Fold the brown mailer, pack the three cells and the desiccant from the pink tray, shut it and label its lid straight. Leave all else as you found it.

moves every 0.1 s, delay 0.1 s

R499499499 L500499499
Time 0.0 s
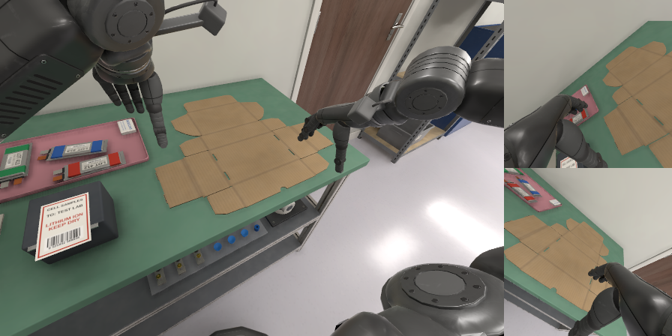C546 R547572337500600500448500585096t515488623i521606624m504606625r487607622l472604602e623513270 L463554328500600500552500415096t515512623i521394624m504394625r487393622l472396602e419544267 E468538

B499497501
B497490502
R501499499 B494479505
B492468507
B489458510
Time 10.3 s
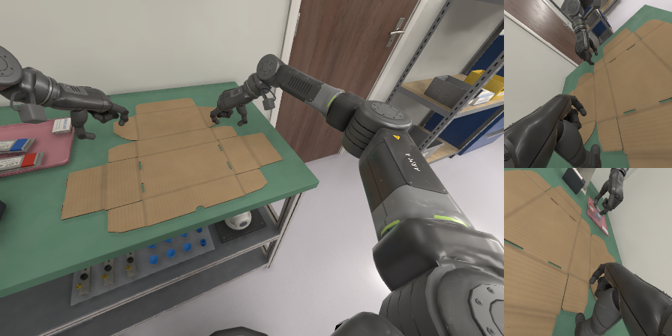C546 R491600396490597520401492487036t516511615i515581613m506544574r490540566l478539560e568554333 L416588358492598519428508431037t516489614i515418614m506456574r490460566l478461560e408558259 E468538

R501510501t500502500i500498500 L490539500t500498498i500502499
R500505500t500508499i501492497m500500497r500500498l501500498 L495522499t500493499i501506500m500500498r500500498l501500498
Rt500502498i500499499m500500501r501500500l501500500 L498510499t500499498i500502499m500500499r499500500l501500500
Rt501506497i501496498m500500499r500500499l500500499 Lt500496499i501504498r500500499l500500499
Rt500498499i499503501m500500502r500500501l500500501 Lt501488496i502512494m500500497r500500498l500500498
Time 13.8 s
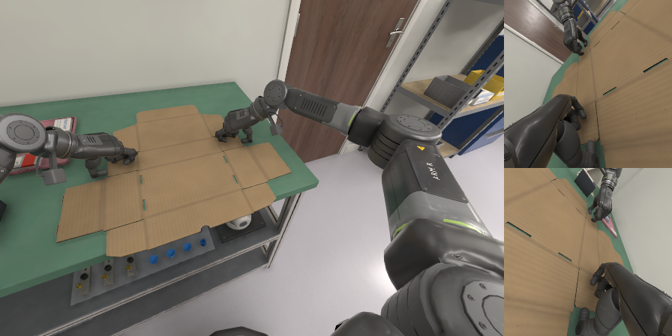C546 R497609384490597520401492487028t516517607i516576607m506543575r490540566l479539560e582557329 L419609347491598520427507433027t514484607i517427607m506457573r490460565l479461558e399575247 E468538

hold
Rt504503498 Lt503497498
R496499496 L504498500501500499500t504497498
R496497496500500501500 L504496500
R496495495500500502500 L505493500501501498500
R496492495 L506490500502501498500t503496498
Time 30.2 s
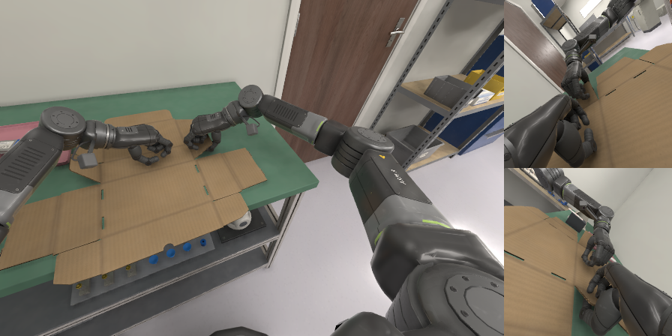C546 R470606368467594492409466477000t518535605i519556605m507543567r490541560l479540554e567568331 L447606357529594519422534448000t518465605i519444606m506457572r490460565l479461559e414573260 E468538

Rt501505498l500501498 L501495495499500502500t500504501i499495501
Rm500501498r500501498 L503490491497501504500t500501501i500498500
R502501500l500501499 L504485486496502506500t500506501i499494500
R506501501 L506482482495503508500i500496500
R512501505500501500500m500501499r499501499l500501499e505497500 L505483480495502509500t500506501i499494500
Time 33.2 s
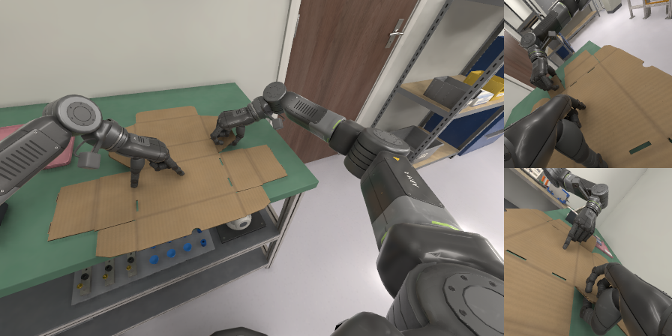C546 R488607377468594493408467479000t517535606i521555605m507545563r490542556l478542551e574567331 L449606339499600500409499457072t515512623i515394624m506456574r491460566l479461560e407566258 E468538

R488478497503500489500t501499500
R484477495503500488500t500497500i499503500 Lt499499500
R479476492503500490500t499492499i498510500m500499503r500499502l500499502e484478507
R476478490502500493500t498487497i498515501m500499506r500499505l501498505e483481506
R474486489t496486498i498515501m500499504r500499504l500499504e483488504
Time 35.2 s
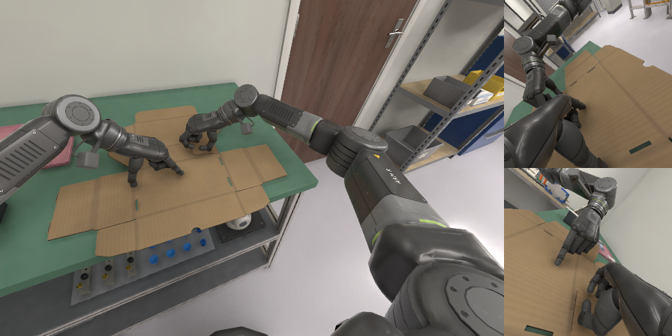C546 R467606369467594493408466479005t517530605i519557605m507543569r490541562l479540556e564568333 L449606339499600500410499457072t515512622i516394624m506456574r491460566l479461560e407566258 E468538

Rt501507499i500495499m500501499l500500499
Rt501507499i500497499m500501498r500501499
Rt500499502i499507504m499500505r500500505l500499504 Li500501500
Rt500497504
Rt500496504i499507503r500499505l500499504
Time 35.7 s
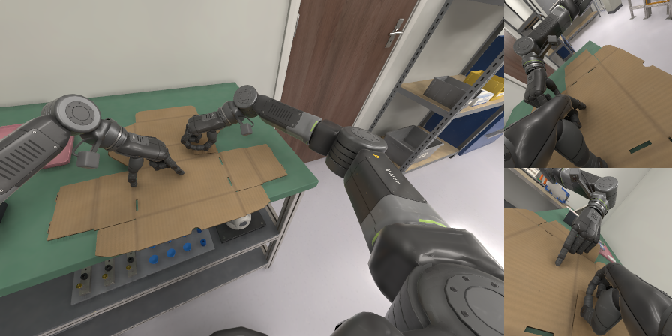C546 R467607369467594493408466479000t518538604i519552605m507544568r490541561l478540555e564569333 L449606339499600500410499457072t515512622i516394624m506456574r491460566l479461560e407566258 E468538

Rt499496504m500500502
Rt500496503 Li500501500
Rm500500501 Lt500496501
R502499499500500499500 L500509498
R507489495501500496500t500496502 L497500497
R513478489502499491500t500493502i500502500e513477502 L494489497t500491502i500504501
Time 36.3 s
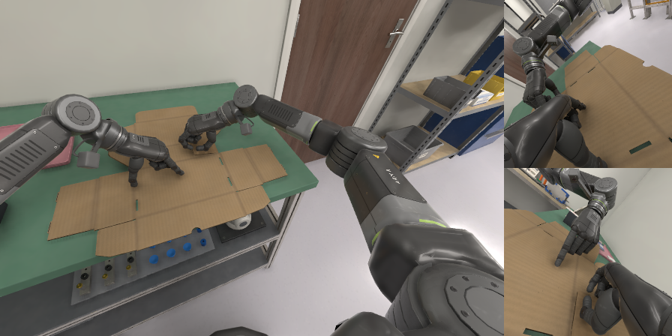C546 R467606369466594493409466479000t518536607i519559608m506543574r490540566l478539559e564568333 L449606339499600500410499457072t515512622i515395624m506456574r491460566l479461560e407566258 E468538

R517471479503497488500t500488501i499508500e517471501 L486476497499499501500i500505501
R518473471503495487500t500494500i499503500e515472500 L480465497501498498500t500494502
R516480472503495489500t500496498i499506500 L476465498502498496500t500498501i500502499
R512487479503496490500t499500498 L475473500502498496500t500497500i500502499
R509493486502496492500t499495499i499509500 L476480503502497496500t500497500i500506499
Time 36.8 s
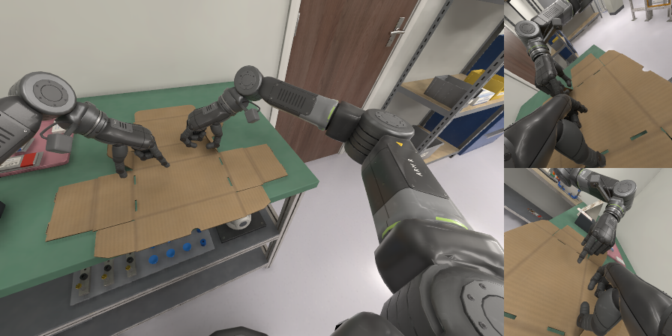C546 R475596359483599496405483473013t517526608i518564608m506544574r490540566l478539559e572557332 L443595338501600500410501456058t515503625i515403626m506456574r491460566l479461560e404560256 E468538

R507495490502497493500t500499500i500503500 L476483504502497495500t500495500
R506496492502497494500t499494500i499506500 L475485504503497495500t500495498i500505498
R506496492502497494500t500498500i500502500 L474487506503497496500t500496499i500507492
R505498492501497494500t499493500i499507500 L471494512502495497500t500494494
R504500493501498494500t500498500i500502500 L469502518501495497500t500493490i500506490
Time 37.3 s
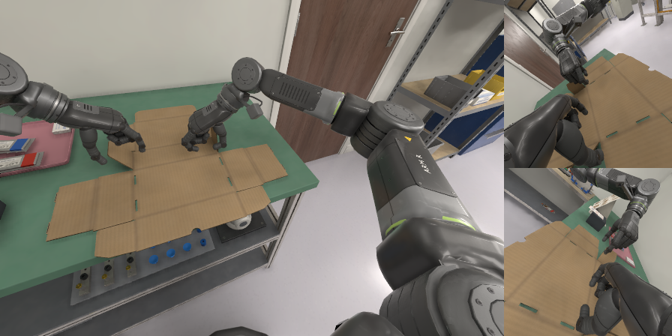C546 R479594355494600499405494468021t517521607i517572608m506544574r490540566l478539559e573553332 L433588340508600504412508452048t515496624i515411624m506456574r491460566l479461560e402558254 E468538

R502506494502498495500t499493503i499506503 L473516518501495498500t501490484i500504492
R501511494502498496500t499490510i499510511 L480525514502496498500t500495490i500504492
R498519493t499488515i499514517 L489527507t500496493i501504494
R495522494t499485513i499516512 L495522502t499500500i499500500
R495517496500500499500t500484508i500513506 L499512499t500494498i501505499m500500499r500499499l500500499
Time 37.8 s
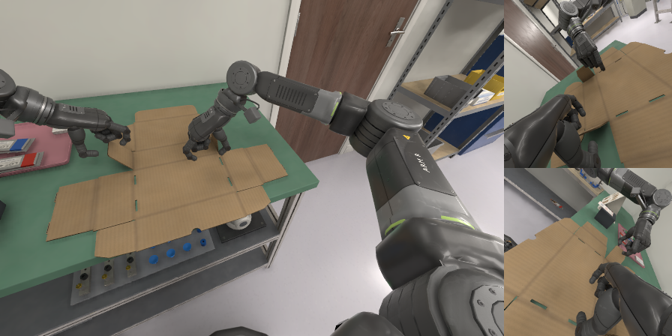C546 R481598352503600502407503464041t515509617i515587620m506544574r490540566l478539559e572553332 L420595348512599507417514446032t516485609i516421609m506456574r491460566l479461560e408558260 E468538

Rt503483501i500510500 L500505498t500498499i500502499m500500501r499500500l501500500
R500500499t500489499i500509499 Lt501496499i501504498m500501500l500500499
Lt500501499i500499499m500500501r500500501l500500501
Lt500501499
hold
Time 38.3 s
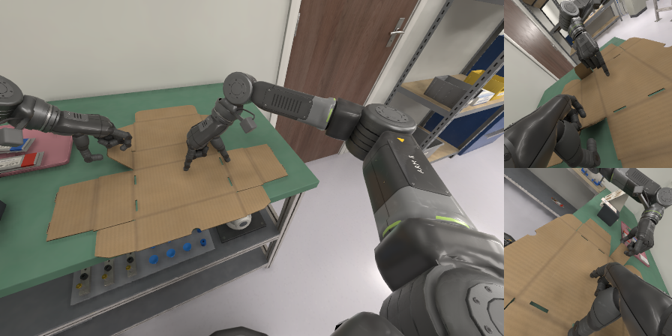C546 R480602351503600502407504464071t516488623i515605624m506544574r490540566l478539559e571555332 L420598348512599507417514446026t516481607i516425608m506457574r490460566l479461559e409560260 E468538

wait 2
R499499499
hold
L500500499
R500499499
L501499498
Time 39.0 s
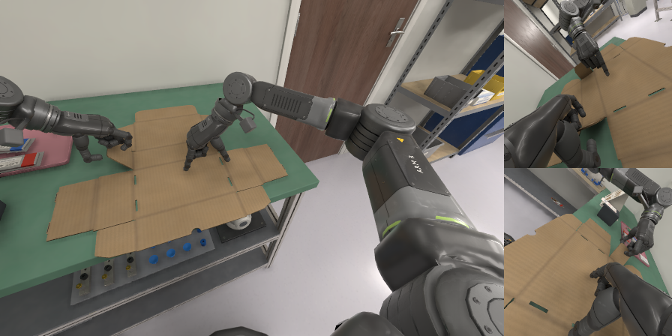C546 R480602351503600501407504464071t515488623i515604624m506544574r490540566l478539559e571555332 L420598348512599507417514446028t516483606i516423607m506456575r490460566l479461560e409560260 E468538

hold
R500503499 L503501499
R501510499e500502500 L507504501e503499501
R501515499 L512506503501499499500
R501513499 L514503503
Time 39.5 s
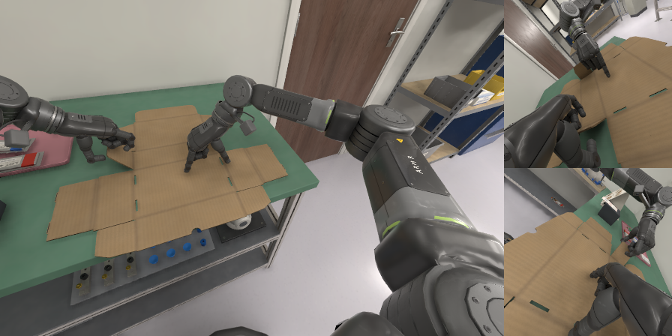C546 R480604351503600501407504464071t515488623i515604624m506544574r490540566l478539559e571556332 L421599349512599507417514446028t516483606i516423607m506456575r490460566l479461560e409560260 E468538

R501511498 L514499504
R500512499 L513494505
L515490507
R500511499i501500500 L519487508
L521489508t500498500i500501500l500500499
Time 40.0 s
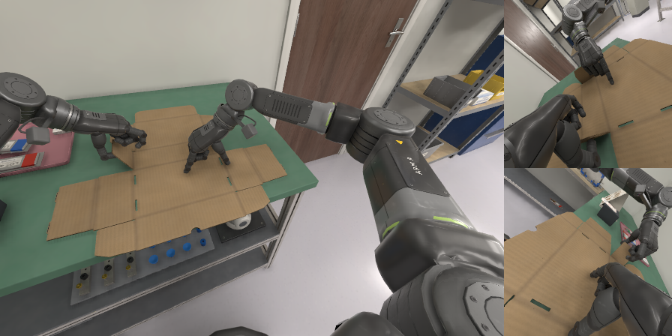C546 R479606352500600501407501464072t515487623i515605624m506544574r490540566l478539559e571557333 L429598352512599508417515445028t516483606i516423607m506456575r490460566l479461560e411560262 E468538

Ri501501500 L522492508t501494499i501505499m500500498r500500498l500500498
L520497507501500499500t501489498i502510497m500500497r500500497l501500497
L519502507502501497500t501484496i502515495m500500497
Rt500501501 L515509505504500494500t501489497i501510496m500500497r500500497l501499497
L512514503506500491500t500497500i500501500m500500497r500500497
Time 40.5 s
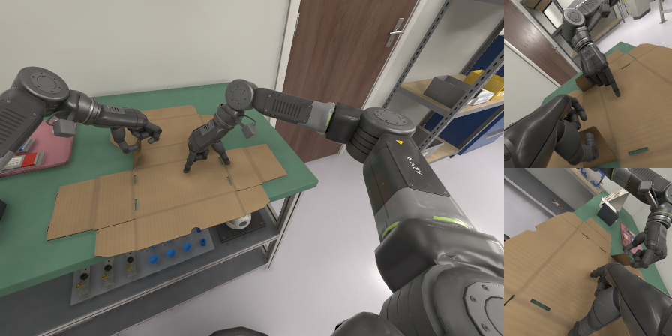C546 R479606352500600501407501465072t515487623i515606624m506544574r490540566l478539559e571557333 L439596356515598509417517446009t517470604i518436604m506456571r490460563l479461557e416559266 E468538

Rt499501500 L508518501507500490500t501499501i500500502m500500497r500500497l500500498
L505519501507500490500t500502502i499498503m500500497r500499498l500500498
L503518501505500492500t501499501i500502502
Rt499501501 L503515500t500497500i500504500m500500499l500499500
L503510500t501496499i501506499m500500501l500500501
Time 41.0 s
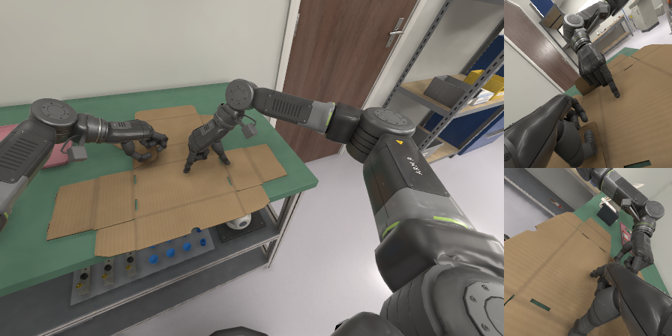C546 R479606352500600501407501465072t515488623i515606624m506544574r490540566l478539559e571557333 L443605358528594519421534448006t518468605i518437606m507456567r491459560l479460554e415569263 E468538

L501505500t501495499i501506499m500500501
Lt501494499i501505499
Lt501493498i501505499
Lt501494498i501505499m500500499l500500499
L499498498t500494498i500505499r499499499
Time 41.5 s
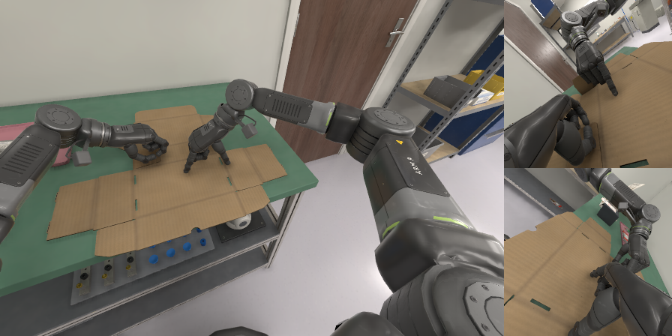C546 R479606352500600501406501465072t515487623i515606624m506544574r490540566l478539559e571557333 L443607358529594519421534449000t518460603i520445604m507456568r491459560l479460555e416571263 E468538

Ri500499500 L498488492498499502500t499507504i499495503m500500506r500500502l500500502
Rt499502500 L496477485497499505500t499510504i499493503e476489487
L498471473497497506500t499512504i499492502r500503504e464490477
L501472464497495505500t500506501i499495501r500502503l500500502e459493468
Rt499502501i500498501 L508478455498493502500t500503500i499496501r500501503e458499462
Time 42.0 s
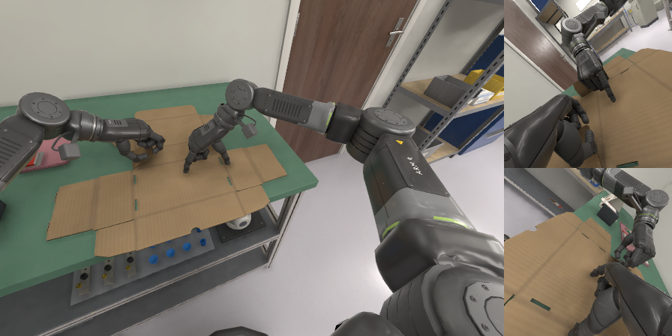C546 R479606352500600501407501464073t515487622i515607623m506544574r490540566l478539559e571557333 L442599351522596516421527445006t517469607i518439607m507456574r490460563l478460557e408569258 E468538

L519484449499493500500t500503499i499495500l500500502
Rt499503501 L530491445500493499500t500503500
R500511498i500498501 L538496444501493498500t499506500i499494500r500499501l501501502
L542499446501493497500t500503500i500497500l501501501
Rt499503501 L545501447501493497500t499507501i499494500e486500476
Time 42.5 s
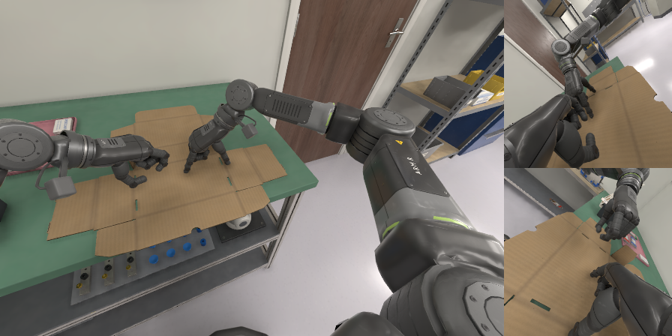C546 R480606352500600501407501465072t515487623i515606623m506544574r490540566l478539559e571557333 L454594327519596519428527436016t517474607i517432608m507456574r490460566l479461559e390569240 E468538

L546503451501493497500t500503500i500497500e492501485
L548508453502493497500t499506500i499493500
Rt499504501 L546514459502493497500
L538519470502494497500
Ri501498501 L527523482503494496500t500502500
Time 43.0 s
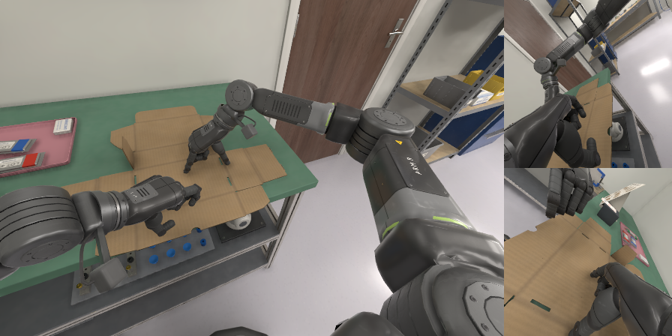C546 R479606352500600501407501465072t514487623i515606624m506544574r490540566l478539559e571557333 L476598306521595525438532429026t516481607i516424608m507456574r490460566l479461560e387573233 E468538

Rt500504501 L512524493504493496500
L501524498505492496500
L497524501505492496500
L495521504504493497500
Rt500504501i501497501 L493513511503495498500
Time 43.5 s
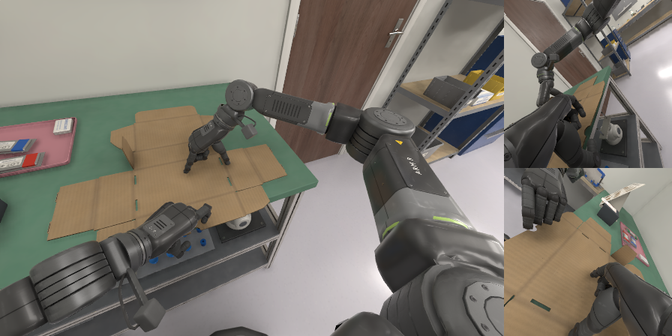C546 R479606352500600501407501465072t515487623i515606624m506544574r490540566l478539559e571557333 L481609303523591534449541424028t516483607i516423608m507456574r490460566l479461560e392589228 E468538

L492505515501497499500
L493499516
L494495512499498501500
Rt500505501 L495490507498495502500
L497485504496492503500
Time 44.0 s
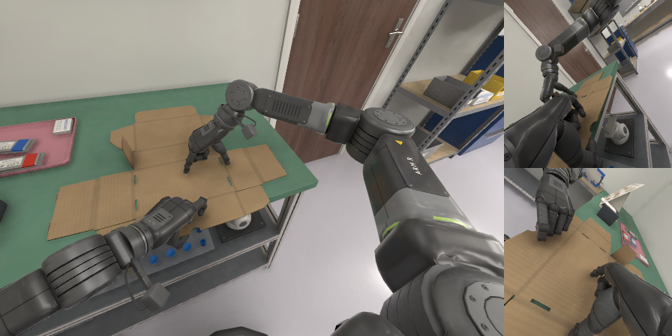C546 R479606352500600501406501465072t515487623i515607623m506544574r490540566l478539559e571557333 L478611309522591536453542423028t516483607i516423608m507456574r490460566l479461560e393592227 E468538

Ri501496502 L496481505494488503500
L494477508492485504500e508484529
L491476512490483504500t499498499
Ri501495501 L489475518489482504500
Rt500503500 L487477523487481503500t498497498
